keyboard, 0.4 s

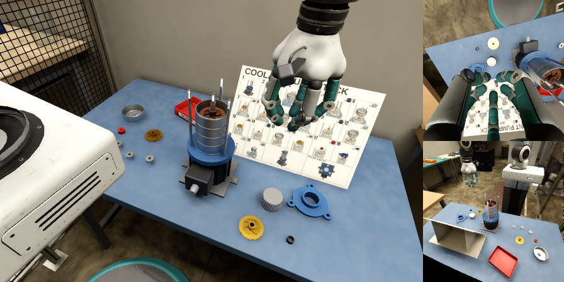R 151 242 334, 1 100 -1, -2 1 100, 28, tips 0 -22 147, 20 -7 146, 13 18 147, -13 18 147, -20 -7 147. Base. Camera 584, 2 68 73, 100 -3 0

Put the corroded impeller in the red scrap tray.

> a61 r9 w65
